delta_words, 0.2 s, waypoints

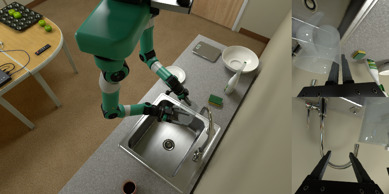R 238 1026 505, 96 9 -25, 25 0 97, 60. L 288 1107 664, 56 82 -12, 11 7 99, 7. Base. Camera 1261, 0 84 54, 100 0 0

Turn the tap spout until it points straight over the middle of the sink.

R right 0 tipaway 0 L right 0 tipaway 0 close 7 B501502539
